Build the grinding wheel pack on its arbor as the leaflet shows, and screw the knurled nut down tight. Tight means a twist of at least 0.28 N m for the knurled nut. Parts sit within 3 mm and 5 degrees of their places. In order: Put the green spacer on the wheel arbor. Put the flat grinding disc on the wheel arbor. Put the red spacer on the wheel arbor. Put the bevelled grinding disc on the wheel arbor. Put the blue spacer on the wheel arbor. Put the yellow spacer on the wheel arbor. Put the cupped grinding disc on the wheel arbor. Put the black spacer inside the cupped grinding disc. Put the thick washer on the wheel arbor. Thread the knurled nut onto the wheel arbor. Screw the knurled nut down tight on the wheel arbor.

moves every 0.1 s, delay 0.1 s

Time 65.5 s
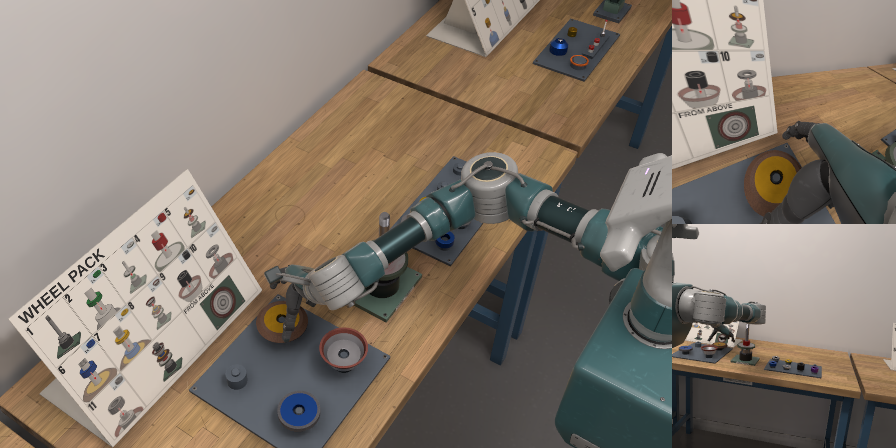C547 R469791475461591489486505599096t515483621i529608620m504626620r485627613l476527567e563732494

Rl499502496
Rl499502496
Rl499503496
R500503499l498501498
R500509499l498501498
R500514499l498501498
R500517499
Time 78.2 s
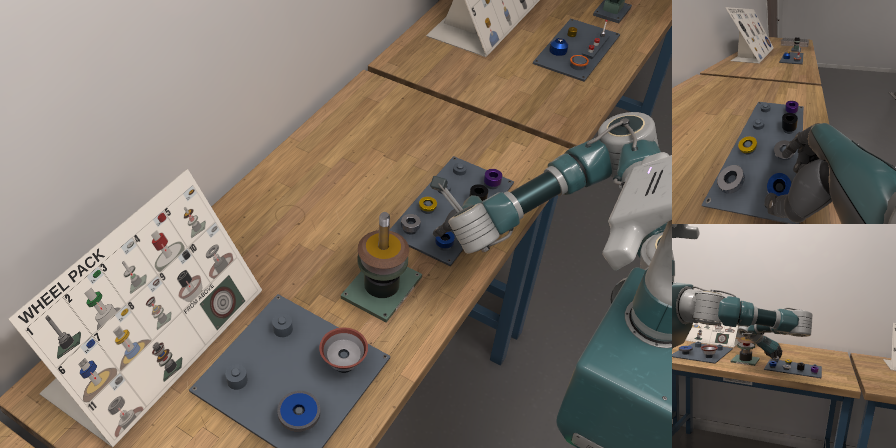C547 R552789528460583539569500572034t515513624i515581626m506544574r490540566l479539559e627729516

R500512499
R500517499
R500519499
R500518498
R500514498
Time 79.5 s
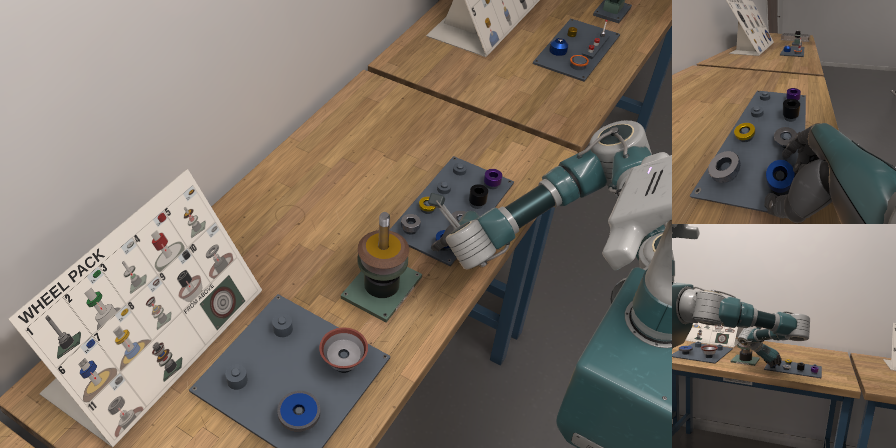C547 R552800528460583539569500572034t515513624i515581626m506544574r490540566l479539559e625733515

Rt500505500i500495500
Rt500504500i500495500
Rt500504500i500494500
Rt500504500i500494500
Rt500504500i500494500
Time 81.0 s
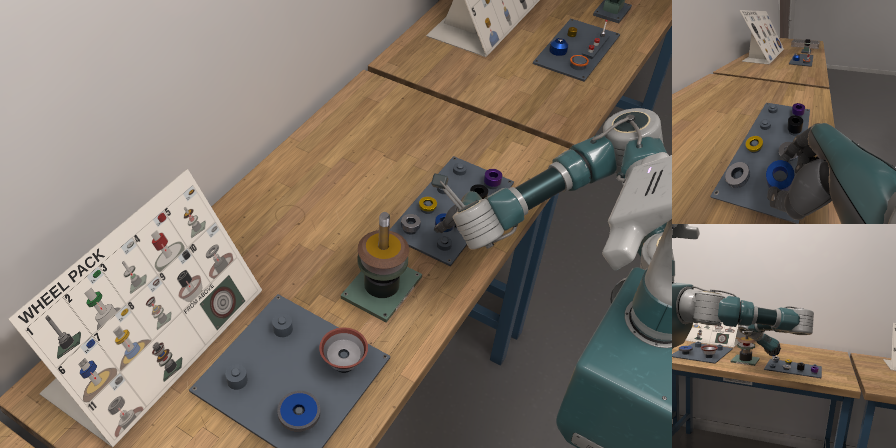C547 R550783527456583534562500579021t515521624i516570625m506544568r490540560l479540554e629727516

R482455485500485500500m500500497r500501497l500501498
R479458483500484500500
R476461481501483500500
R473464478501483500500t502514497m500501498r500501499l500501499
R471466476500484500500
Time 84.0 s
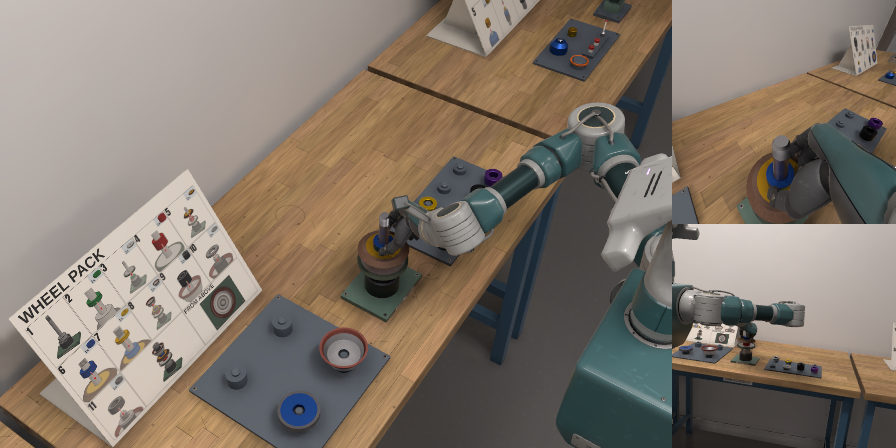C547 R518772501444583505508500600021t515522624i516570626m506545563r489542556l478541551e611724516

Rt501507499i500493498
Rt499500500i499500500
Rt500499500i500501500
Rt500498500i501501500
Rt500498500i501502500
Rt500497500i500502500
Rt500491500i500509500m500499504r500500503l500500502
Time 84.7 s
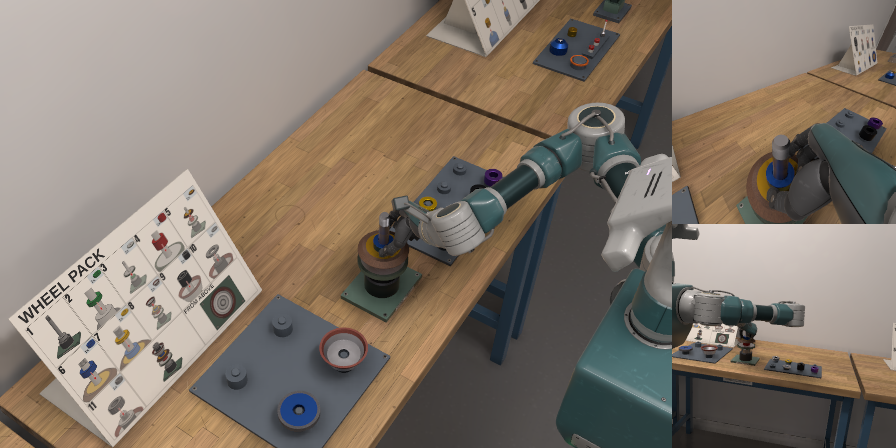C547 R518772501444583504508500600024t516520624i516573626m506545563r489542556l478541551e611724516

Rt499489500i499510499m500499506r500499504l500499503
Rt499490500i499510499r501497505l501498506
Rt499495501i499504500m500500506r500499506
R503496500i500499500m500500505l500500503
R507490500500501500500t500502500m500499505r500501503l500500502
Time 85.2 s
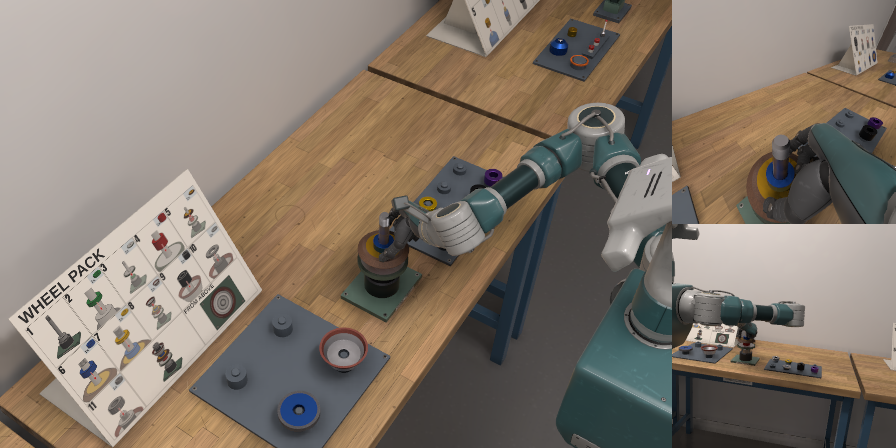C547 R518772501444583504508500600041t515508624i515584625m506544570r490540563l479539557e611724516

R514485506500502499500t500504500i500497500r500500502l500500502
R521485517500503499500t500504500r500500502l501499502
R524490528500505499500e533490501
R525499536500506499500
R523507541500507498500
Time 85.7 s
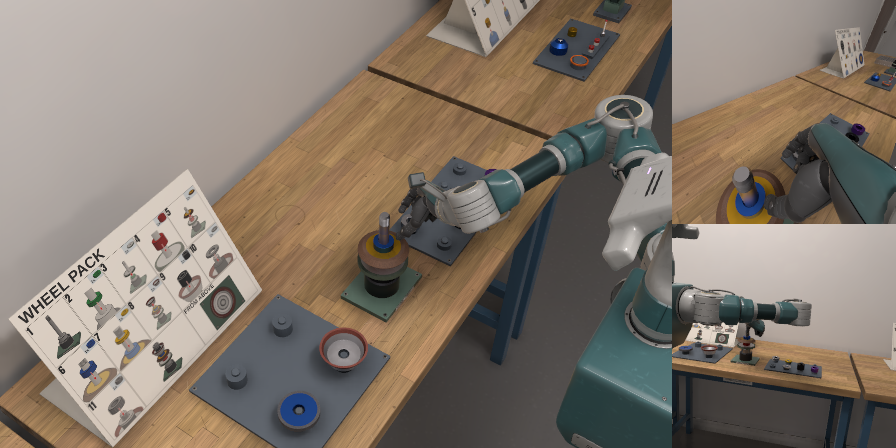C547 R528766511446584508514500599035t515512625i515581625m506543574r490540566l479539559e622720517

R521512542500508498500
R518515542500508498500
R517518542500508498500
R516520541500509499500
R516522541500508499500
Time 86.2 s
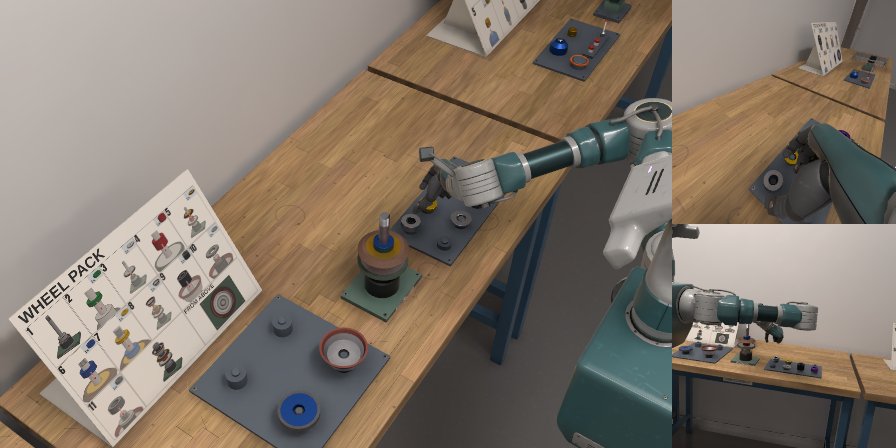C547 R539775535451586514529500596035t515512625i515581625m506543574r490540566l479539559e635721516

R514523538500507499500
R512524535500506499500
R509522527500504499500
R506517516501503499500
R504511507
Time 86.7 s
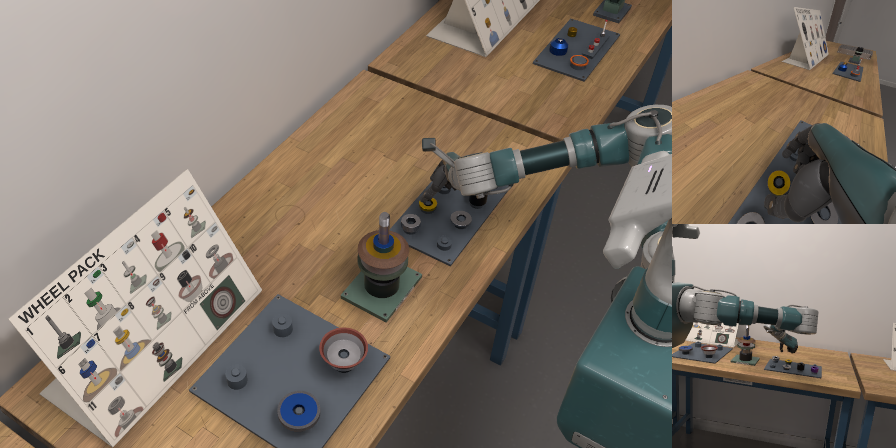C547 R545788554454587519539500592035t515512625i515581625m506543574r490540566l479539559e637724515

hold
hold
R500499499
R500499499
R500503498
R499509498e496500501
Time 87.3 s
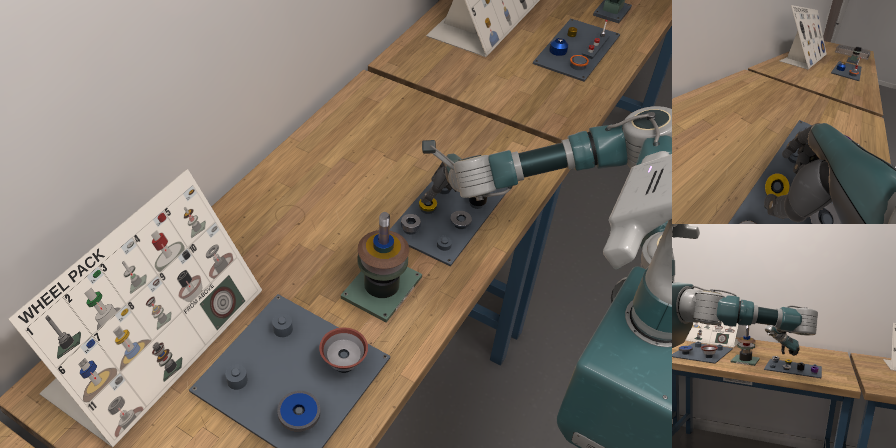C547 R546790556454587520540499592035t515512625i515581625m506543574r490540566l479539559e637725515

R499514499
R499517499
R501519498
R500516498
R500511498
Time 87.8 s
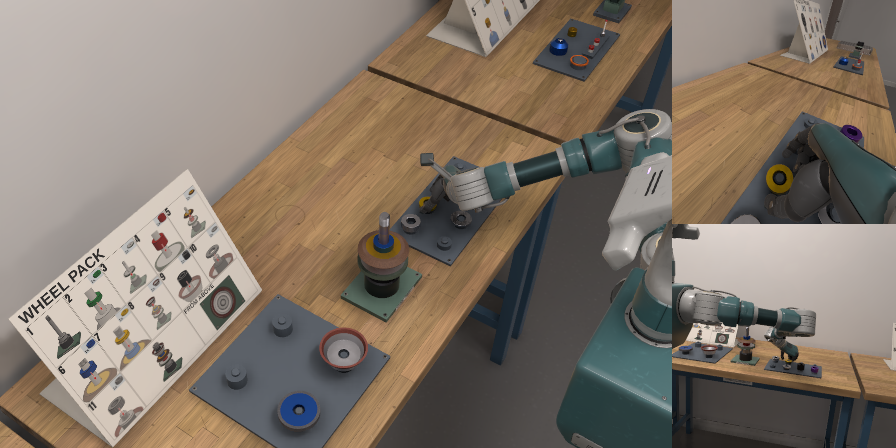C547 R546799556455587520540500592035t515512625i515581625m506543574r490540566l479539559e634727515

R500504499
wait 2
Ri500497500
Rt500503499i500495500
Ri500495500
Rt500504500i500495500
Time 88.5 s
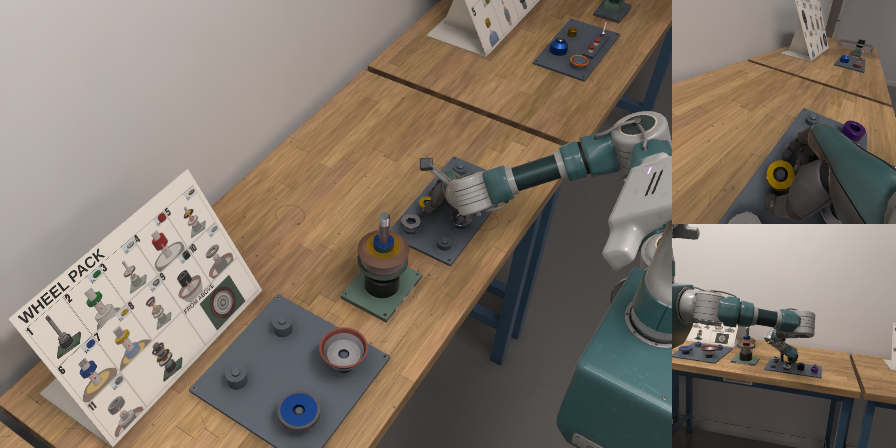C547 R545801556455587520540499592033t515513625i515578625m506543574r490540566l479539559e633728515

Rt500504500i500495500
Rt500504500
Rt500504500i500496500
Rt500504500i500496500
Rt500504500i500496500
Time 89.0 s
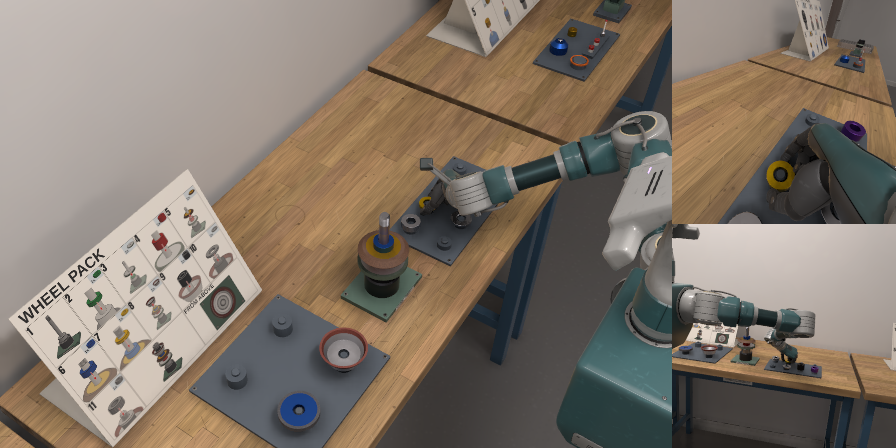C547 R545801556455587520540499592023t515519624i515572625m506543574r490540566l479539559e633728515

Rt500502500i500498500
Rt501507499i501493499m500501498r500500498l500500499
Rt501512498i502488497m500500497r500500497l500500497
R500498499t501514497i502486496m500500497l501500497
R500492498t501515497i501485496m500500497r500500497
R500483497i501486497m500500497r500500497l501501497
R497472491500498500500m500500497
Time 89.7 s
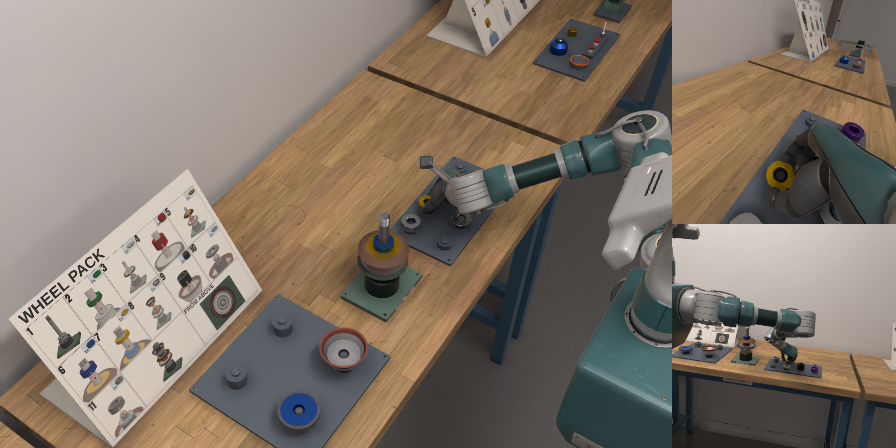C547 R545799556455587520540500592020t515521624i515569625m506543570r490540562l479539556e633728515

R493463484500497500500m500500497r500500497
R490460478500496500500m500500497r500501497l500500498
R487459473500495500500
R485460469500494500500m500500497r500501497l500500498
R484463467500493500500e495487502
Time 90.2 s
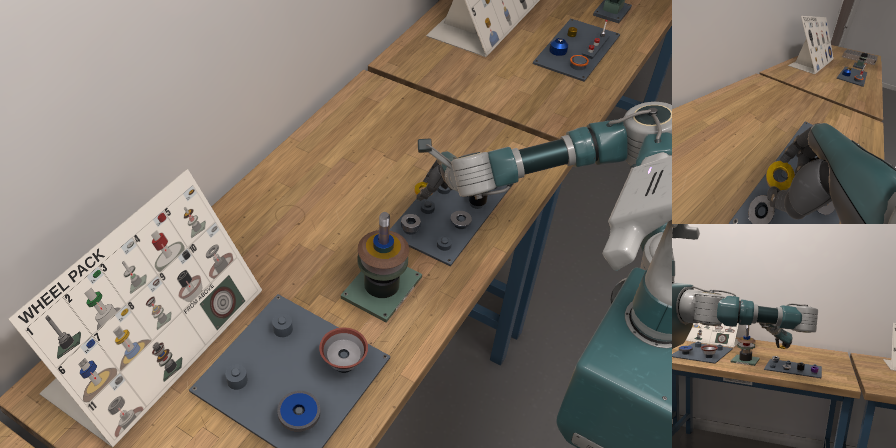C547 R540779545453587517533500594020t515521624i515569625m506543566r490541558l479540553e636723515

R483464467500493500500
R483465466500493500500m500501499r500501499l500501499
R483467464500493500500
R483467463500493500500
R482468463500493500500
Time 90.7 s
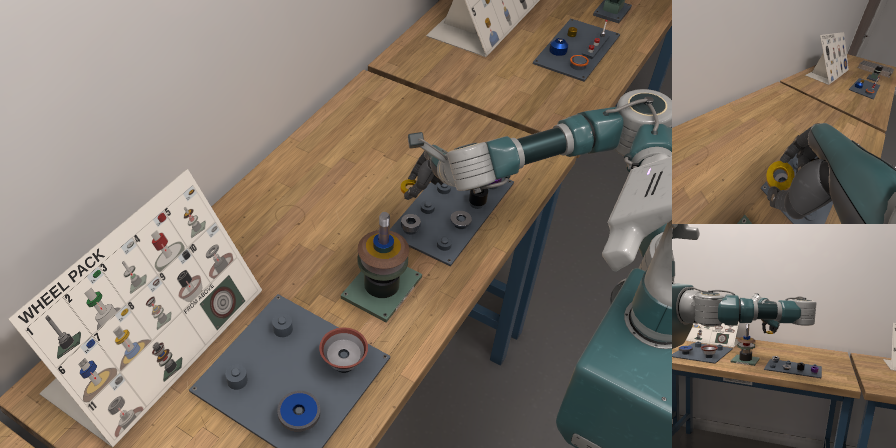C547 R531760527451587511520499598021t515521624i515569625m506544563r490542556l478541551e630717517

R481471462500494500500
R481474461500495500500
R482478462500495500500
R485488467500496500500
R488498474500497500500
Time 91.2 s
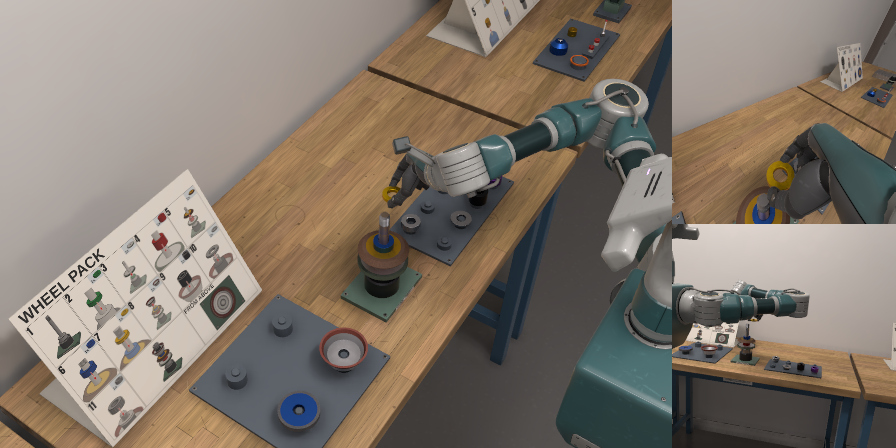C547 R520746507450587506510499599021t515521624i515569625m506544563r490542556l478541551e616711517

R493508484
R497512493
R500508497
R501503498
hold
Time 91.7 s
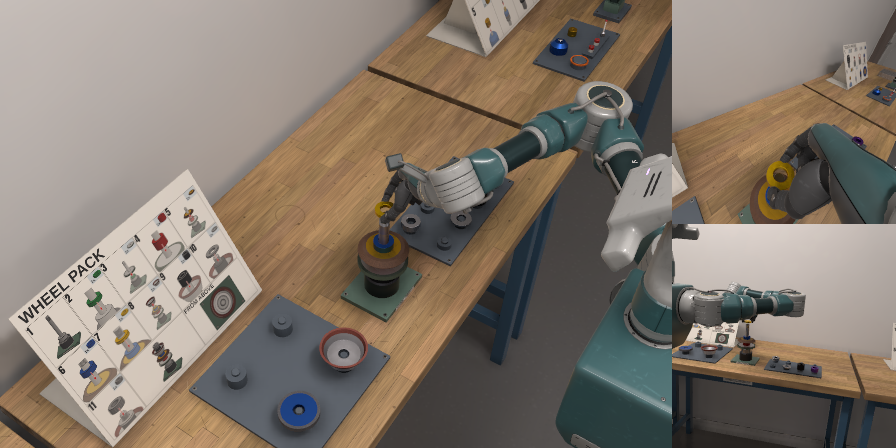C547 R518750501450587504508500600021t515521624i515569625m506544563r490542556l478541551e609712516

hold
R499504499
R499509499
R499511499
R500511499e501501500
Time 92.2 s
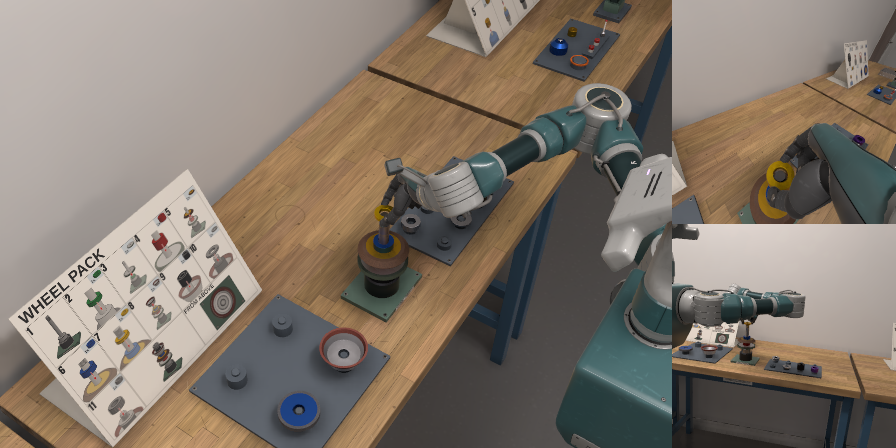C547 R517753502450587504508500600021t515521624i515569625m506544563r490542556l478541551e609713516

R501516499
R501521498
R500526498
R500528498
R500522498
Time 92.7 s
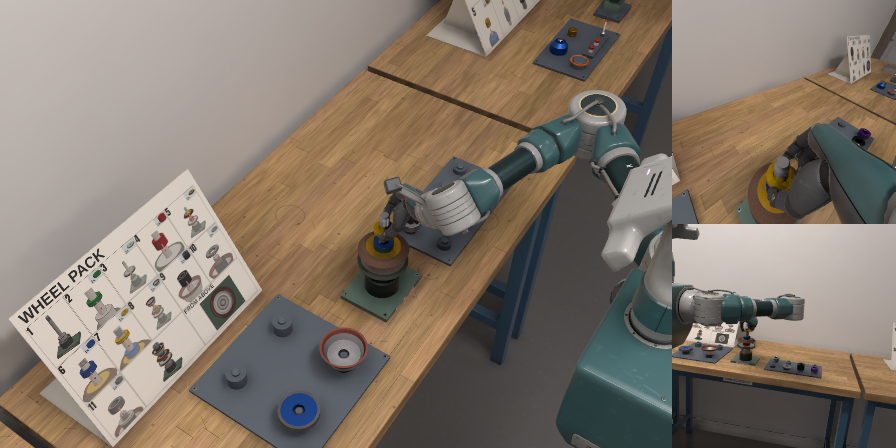C547 R517764502450587504508500600021t515521624i515569625m506544563r490542556l478541551e609717516

R501514498
R501506498
hold
R500500499
hold
Rt500511498i502489498r500501499l500501500
Rt500504499i501496499r500501500l500501500
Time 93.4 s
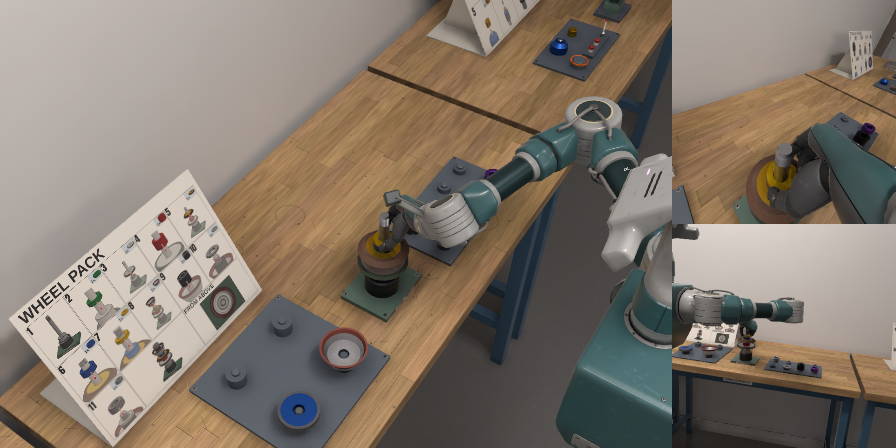C547 R517770502450587504508500600021t515521624i515569625m506544563r490542556l478541551e609720516

Rt500499500i500501500r500499500l500499500
Rt500499500i499501500r500499500l500499500
Rt500498500i499502500
Rt500498500i500502500
Rt500494500i500507500m500500502r500500502l501500501
Rt500493500i500509500m500499506r500499504l501498503
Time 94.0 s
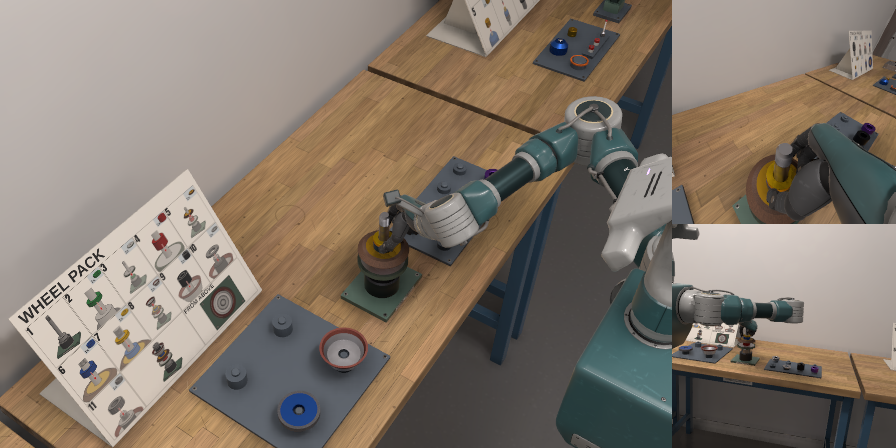C547 R517770502450587504508500600025t515518624i515572625m506544563r490542556l478541551e609720516

Rt500495500m500500506r500499503l501499505
Rm500500506r500499506
Rm500500505l500500502
Rm500500504l500500502
R501498498m500500503r500500502
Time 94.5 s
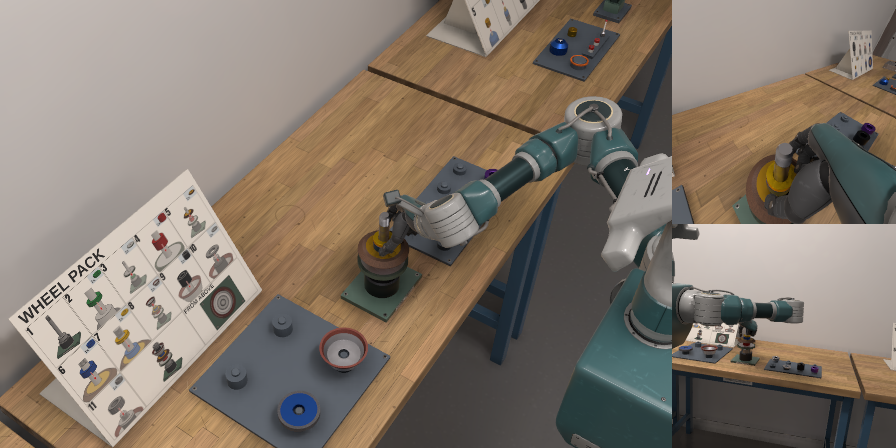C547 R517770502450587504508500600035t515512624i515581625m506544571r491540563l479540556e609720516

R503491498r500500502l500500502
R508484498l500500502
R521482497
R534483496
R541484496l501500501
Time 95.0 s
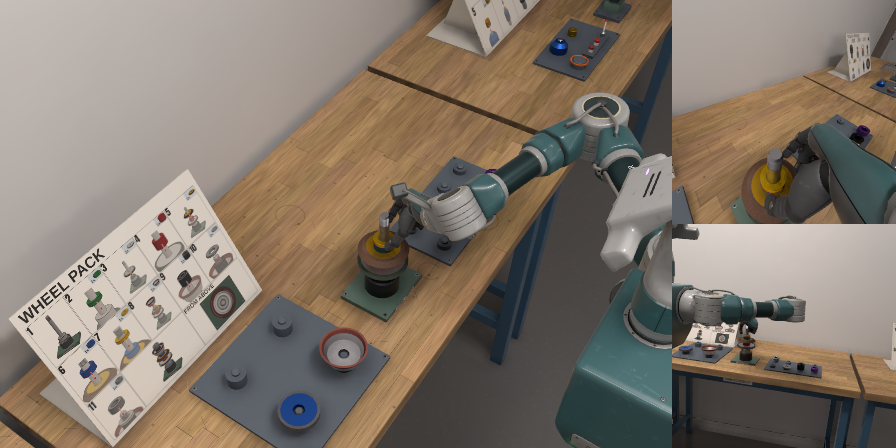C547 R522764501450587505508500600035t515512624i515581625m506544574r491540565l478539559e613718517

R541485496
R532488496
R521492496
R510496498
R503498499
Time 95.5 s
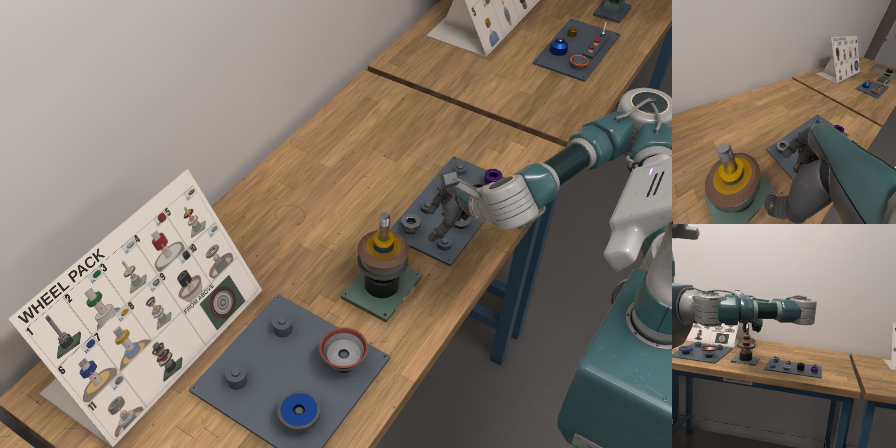C547 R540757500450586505508500600035t515512624i515581625m506544574r491540566l479539559e631716516

hold
hold
Ri500501500
Rt512506501i501512499m500500506r499500502
Rt536524497i506535493m498510532r500498515l500499506
Rt551548482i510551481m497552551r496523547l495508531
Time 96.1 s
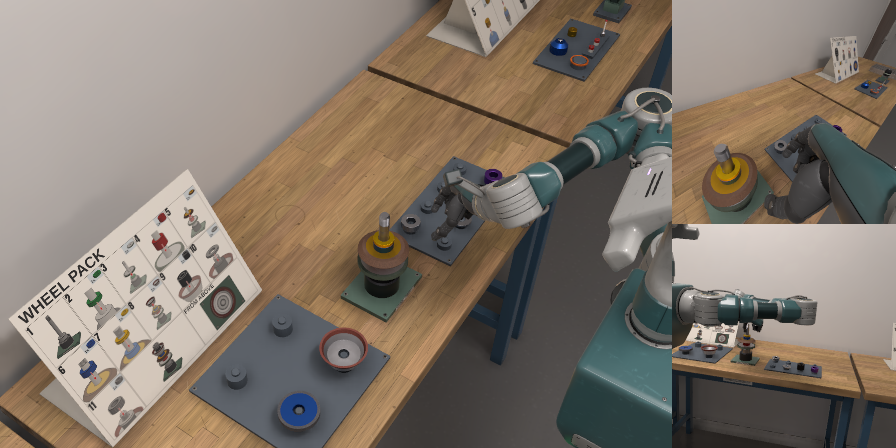C547 R541757500450587504508500600036t517513624i515584625m506544575r490540566l479539559e632716516

Rt539567464i517549472m499604525r490574549l482544544
Rt520555465i512528479m501599495r488603515l468578520
Ri510515484m503563472r491584485l475575493
Rt499511491m501521480r496542475l489542481
Rt497503499r499514486l500515486
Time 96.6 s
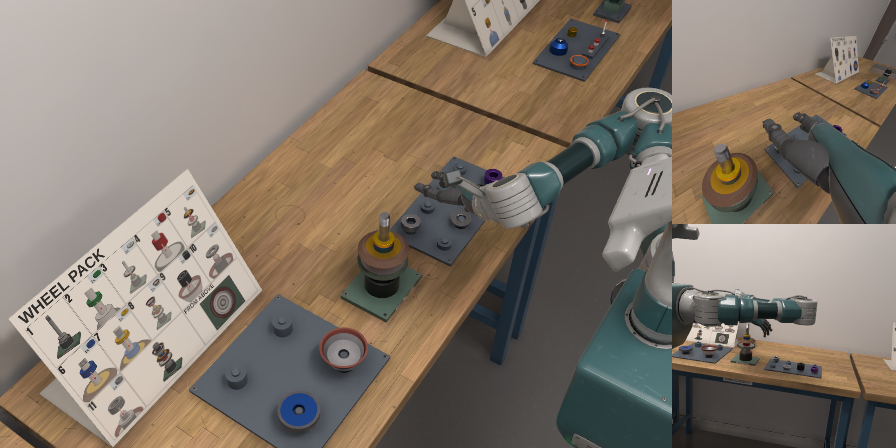C547 R541757500450587504508500600047t570584589i532642598m505650606r479634607l451609596e632716516

Rt499501499
R499500497i500498502m500496505r500498502l502498503
R496500492500499500500i499493508m500489512r501492508l503491510
R493501485i498490511m500486514r501491509
R490503473499497500500i498488512m500486513r501493506l502491508e477498502
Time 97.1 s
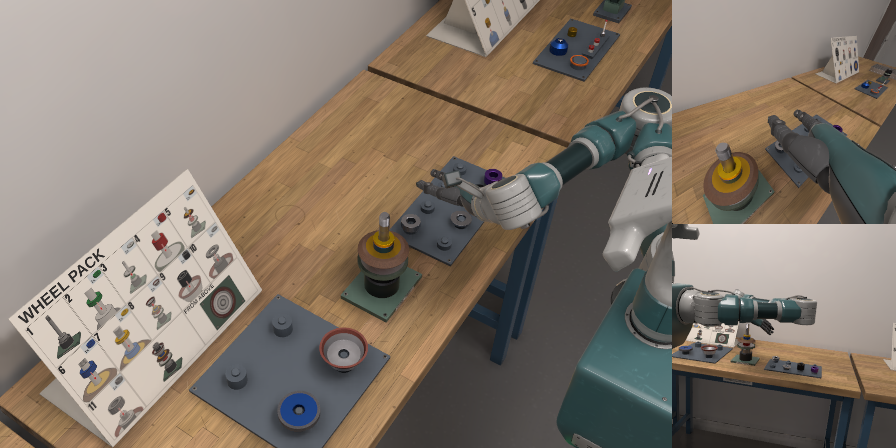C547 R540757499450587504508500600045t569587587i534643597m505652603r478642601l452619588e630716517

R488505463499496500500i498486511m500480514r501494504l503486509e468497502
R487507457499495500500i498483511m500476514r500495503l504484509e460501500
R484508455499493500500i497478511m500477511r501494503l505482508
R480509456498492500500i498488506m500488505r501493503l503490504
R476511458498492500500i498488505m500493502r501492503l502494503
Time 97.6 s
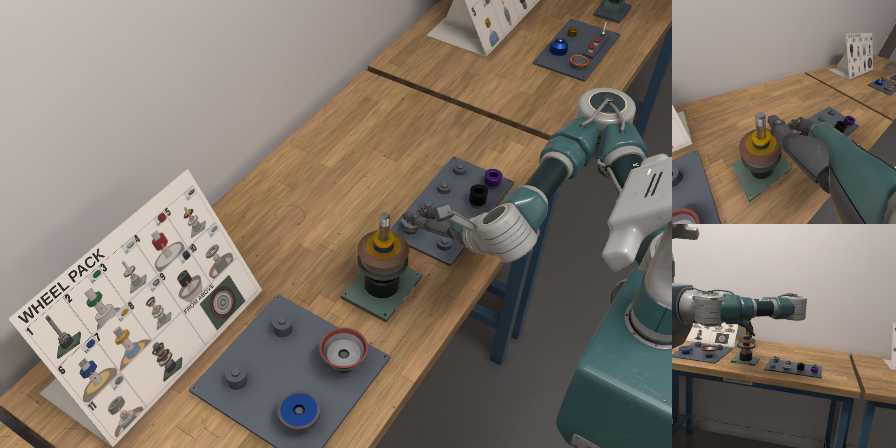C547 R533760480450587498499501600018t569587586i531619615m505621626r480626615l457598602e610716517

R470510462498492500500r501488504
R466510465498492500500i500498501m500499500r499503497
R462510470498492501500t499501500i500497501m500496501r500498500l500498500
R460510475498493501500t496503499i499495502m500494502r501495502l501497501
R461510480499494500500t494504498i499494502m500494502
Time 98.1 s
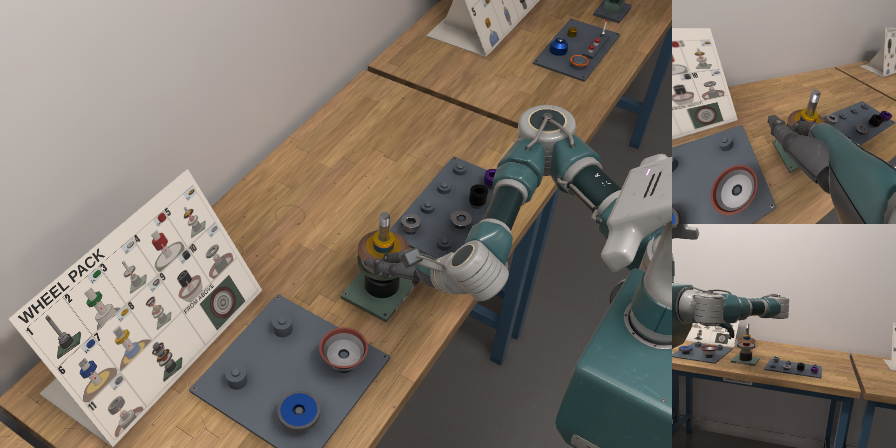C547 R515766460451586488484505599009t569588586i529609620m505614627r480620617l460591605e585720510

R464511485499495500500t501499500i500501500m500503499r501491503l499501500
R474511490499496501500l499502499
R485510495
R494506498
hold
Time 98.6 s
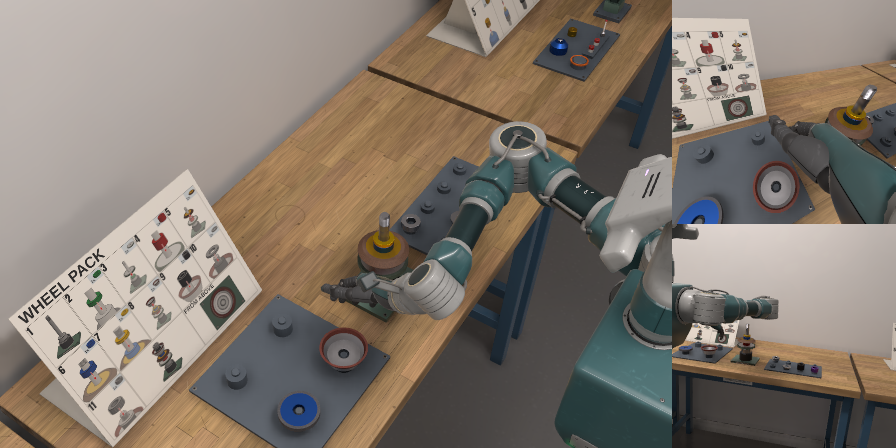C547 R499773453452586482476507597008t568588586i529607621m505614627r482608621l459591605e574724504

hold
Rt504493503m499512494r505509497l507496503
Rt501488507r503518492l504487503
Rt502486507m499510494r503517492l498484502
Rt513473510r500512494l498484501
Rt519461509l501485500
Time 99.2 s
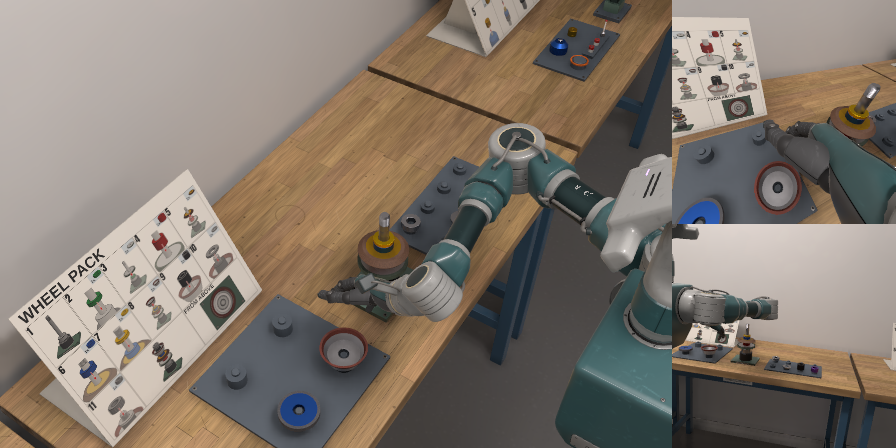C547 R499773453452586482476507597024t570578592i529608621m504625622r485623615l463580608e574724504

Rt517460508m500501500r500502499l504486499
Rt508465505l504486498
Rt500471504l505486497
Rt493474506l505487496
Rt490474506l505488495
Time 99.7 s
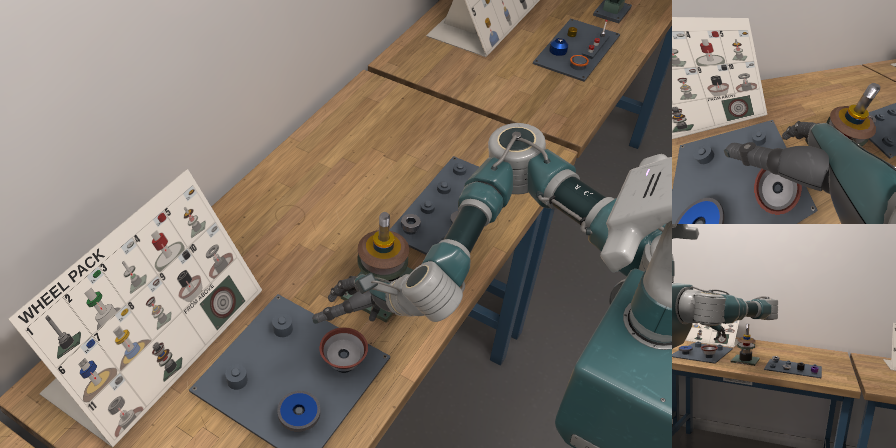C547 R499773453452586482476507597076t589526604i529608621m504627621r485628612l466558606e574724504

Rt489474503l505488494
Rt487481504l504489493
Rt485488505l504489492
R500503499t487495506l504490491
R500507499t487497505l503491491
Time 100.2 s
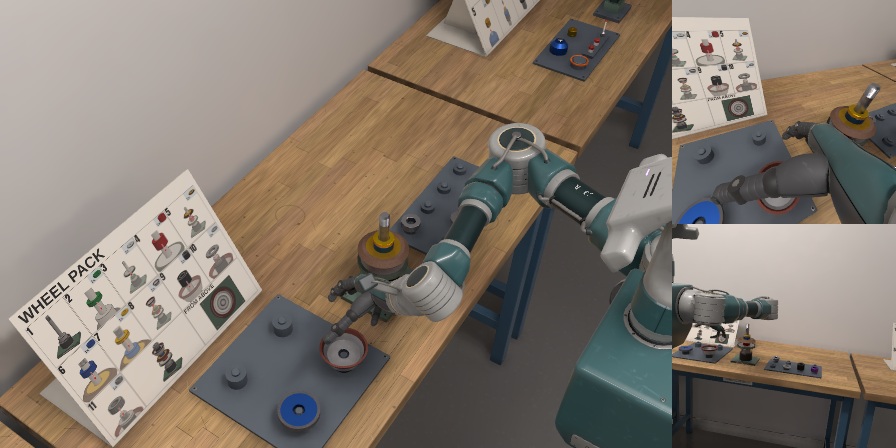C547 R499773453452586482476507597096t571493612i529608621m504627621r485628612l474539596e574724504

R500508498t486498505l498491490
R500508498t482499506l497492490
R500508498t478499506l497495492
R501509499t477500505l497498494
R501508499t479501503l497500495
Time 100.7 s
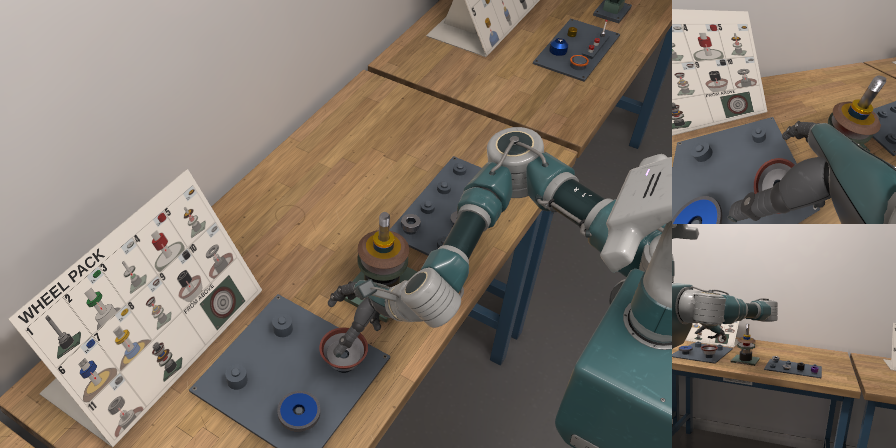C547 R498777453452586482476507597096t546489621i529608621m504627621r485628612l478525580e574727503

R500508499t480501502l497500496
R500508498t484501501l498501496
R501508498l498501496
R501508498l498501496
R500508499l498501495
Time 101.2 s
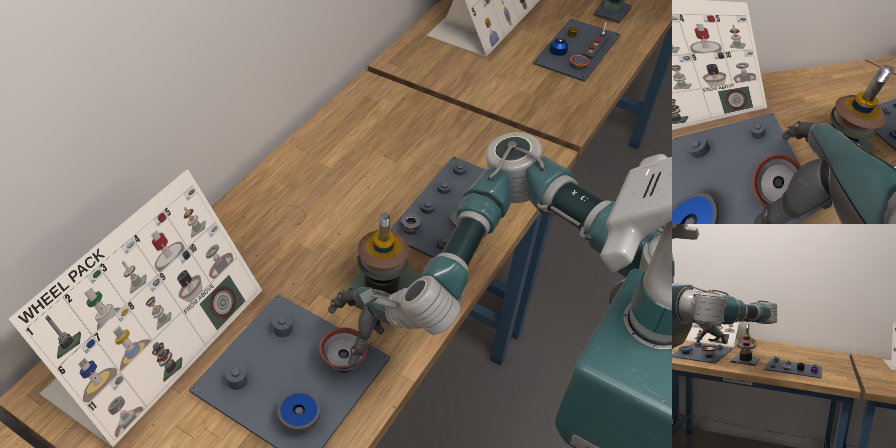C547 R499782453452586482476507597096t516491624i529608621m504627621r485628612l477526572e574729503

Rl498501495
Rl498501496
Rl499502496
Rl499502496
R500501498l497501498
R500506498l498501498
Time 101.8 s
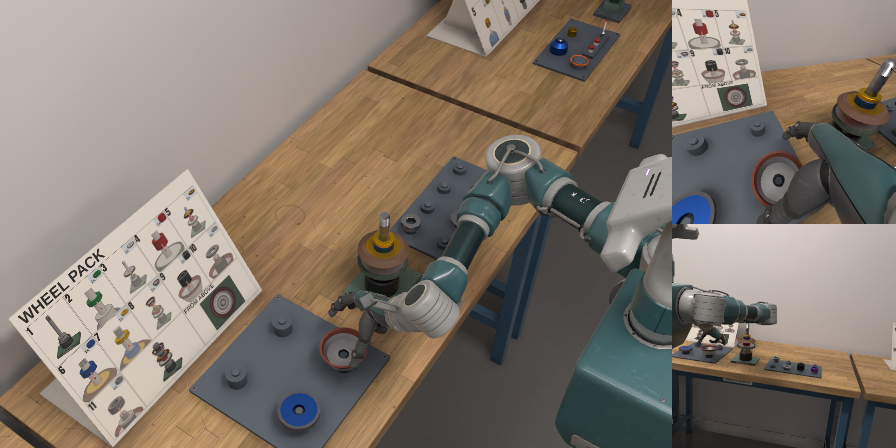C547 R499784453452586482476507597096t515491624i529608621m504627621r485628612l475528563e574730503

R500512498l498501498
R500517499
R500519499l498501498
R501517498l498501498
R501514498l498502499
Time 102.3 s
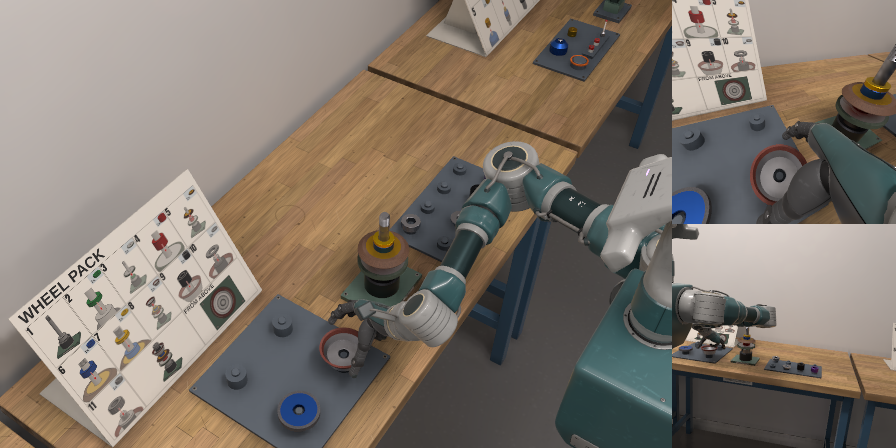C547 R498791453452586482476507597096t515491624i529608621m504627621r485628612l474530560e574734502

R501509496l498502499
R502503493l498502499
Rl498501498
R501499497l498501498
Rl498502498
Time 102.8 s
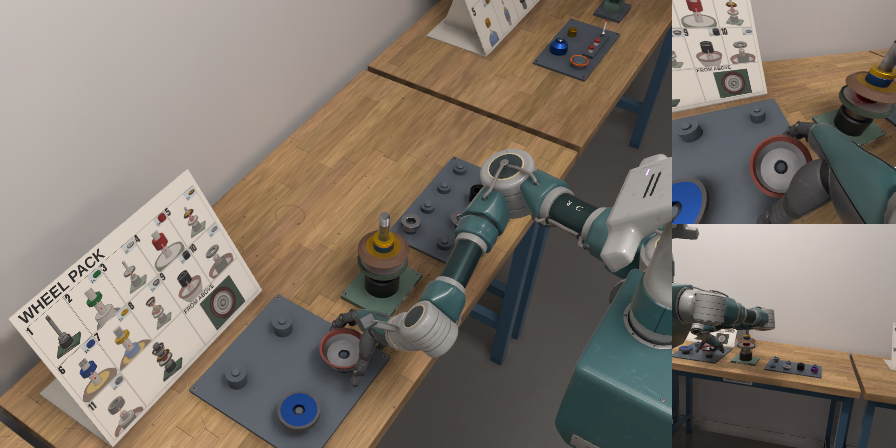C547 R499795452452586482476507597096t515491624i529608620m504627621r485628612l473533557e574737501

hold
Rt499503500l498502499
Rt497507501
Rt497523503
Rt496519503l499500500
Rt498519502
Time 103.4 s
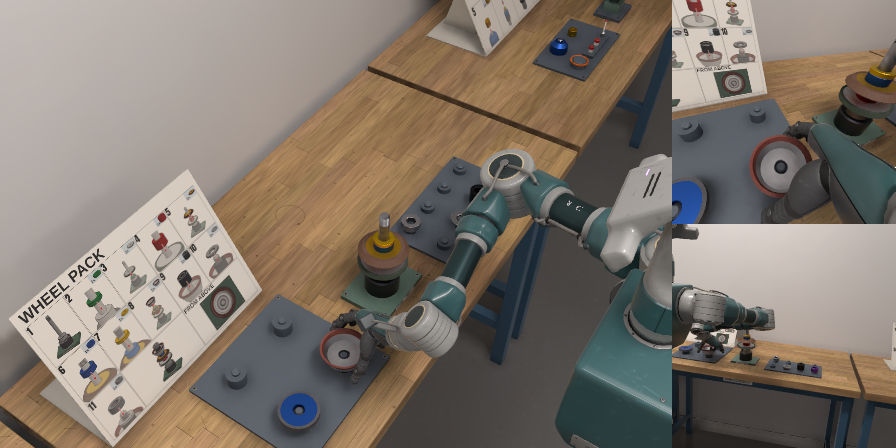C547 R499795451452586482476507597096t512504626i529608620m504627621r485628612l472536554e574737501

Rt501519500
Rt501519500
R500500499t501518499
Rt502518499
Rt502519498
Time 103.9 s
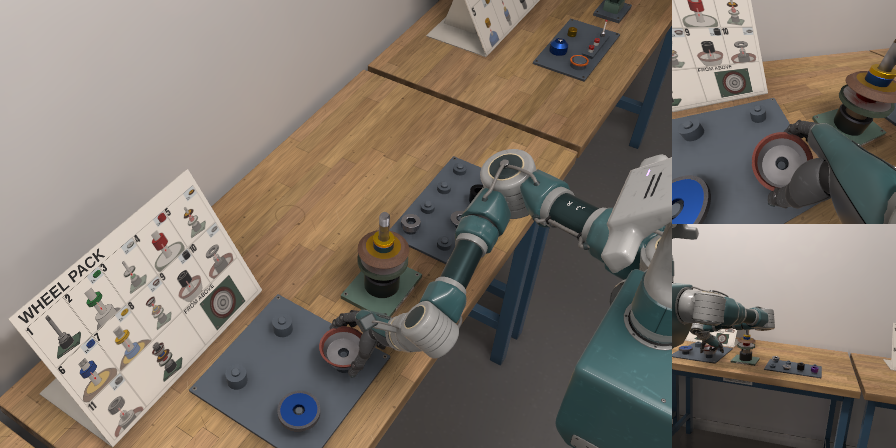C547 R499795451452586482476507597087t511518627i529613618m504627621r485628612l472536554e573737501

Ri499493502
Rt502516498
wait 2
R500500499
R501500497
R501500495
R501498494
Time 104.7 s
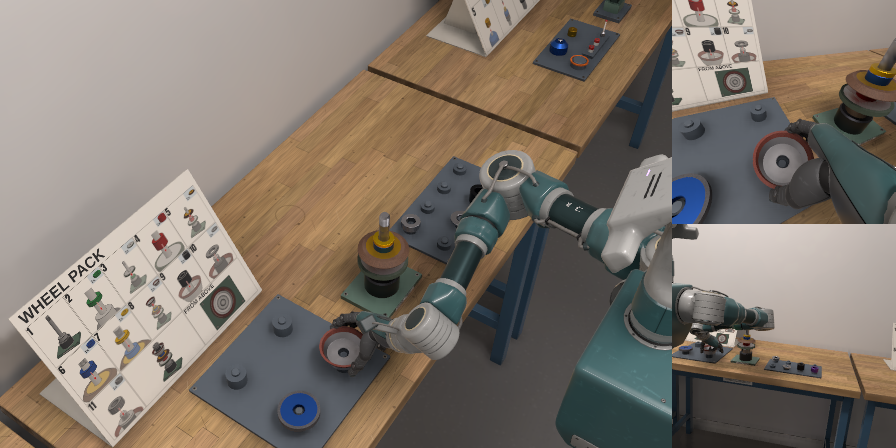C547 R499795450452586482476507597084t511522627i530615617m504627621r485628612l472536554e573737500

R501491495
R501481498
R501468501500502500500
R503457504500505500500
R505451510500507500500
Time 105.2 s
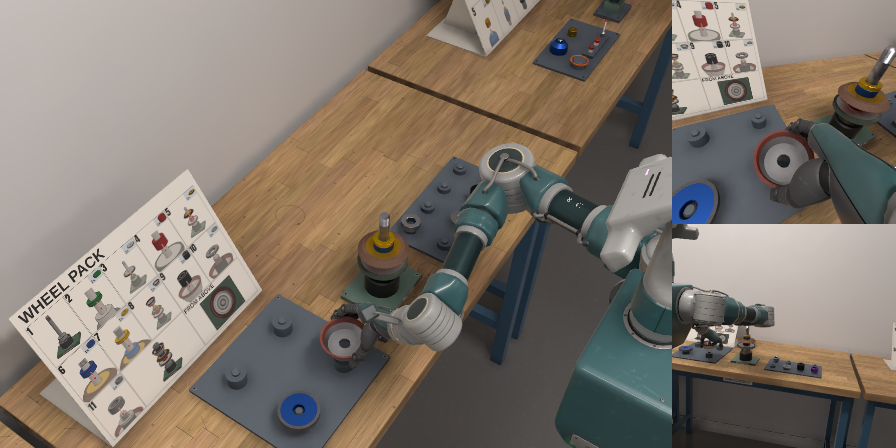C547 R500785450451586483479507597083t510523627i530616617m504627621r485628612l472536554e572733501

R507451515500508500500e507470509
R508452521500508500500e510458510
R510455526500509501500
R512458530500510501500
R513462533500510500500e526470512
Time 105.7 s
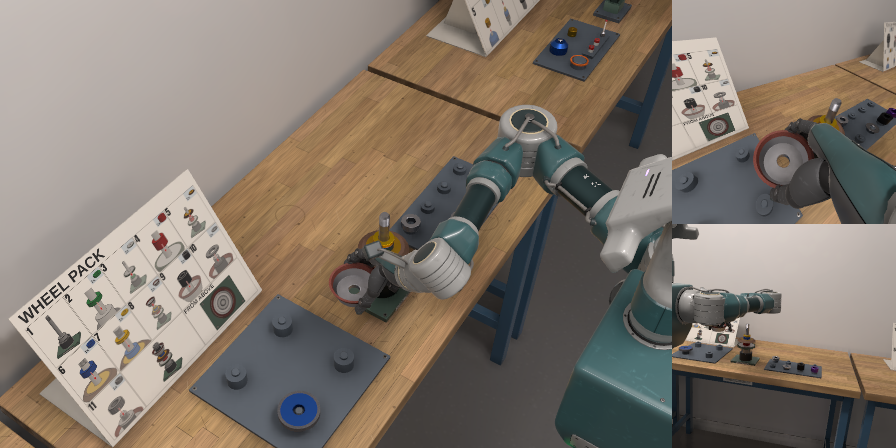C547 R504759462448585490494508600083t510523627i530616617m504627621r485628612l472536554e577716506

R514466536500510500500e531466512
R515469539500510500500
R517474542499509500500
R517480543499508501500
R515492538500507500500
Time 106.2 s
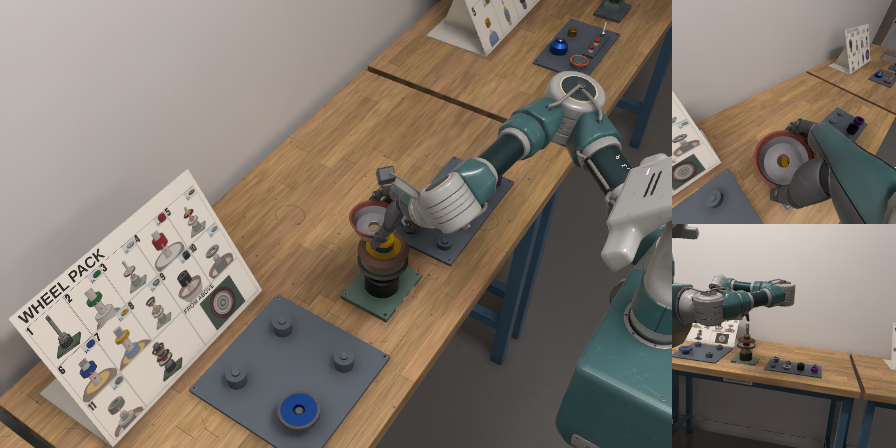C547 R513743484447585498512510599083t510523627i530616617m504627621r485628612l472536554e594703512

R511502530501505500500
R506511517501503500500
R503514506
R501509499
R501503498
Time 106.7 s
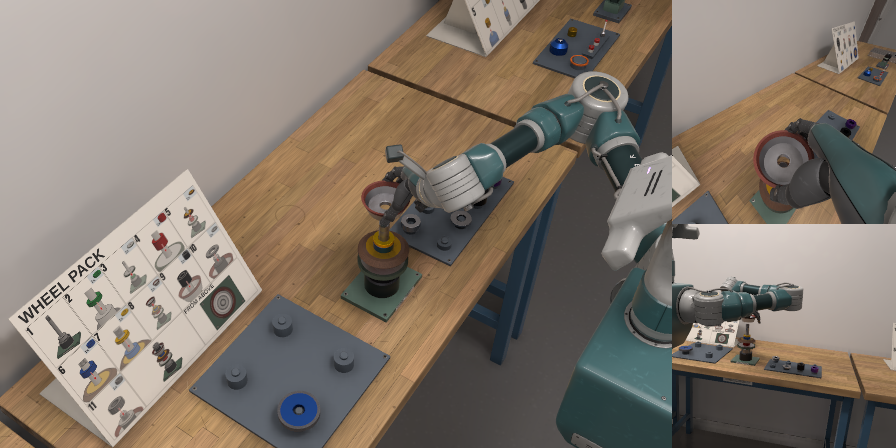C547 R517746496447585502518510598083t510523627i530616617m504627621r485628612l472536554e605706515

hold
hold
R500504499
R500510499
R500512499
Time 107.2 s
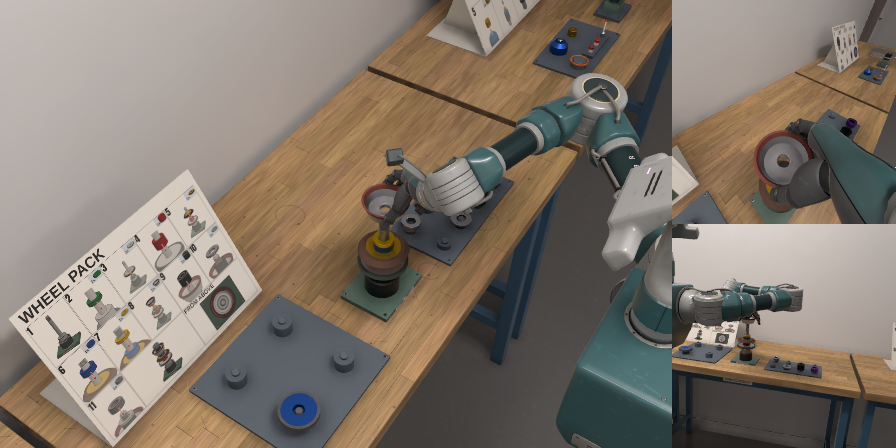C547 R517748496447585502519510598083t510523627i530616617m504627621r485628612l472536554e605707515

R501511498
R501513498
R500516498
R500522498
R501526498
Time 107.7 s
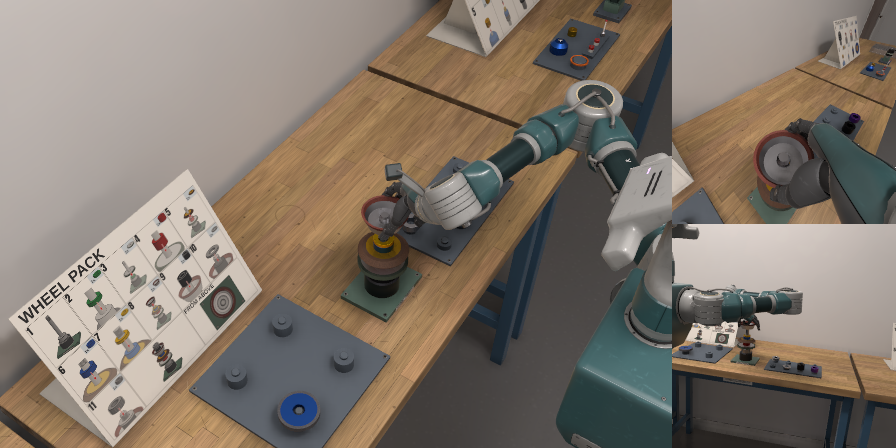C547 R517757496447585502519510598083t510523627i530616617m504627621r485628612l472536554e605711516

R501522498
R501514498
hold
R501501498
hold
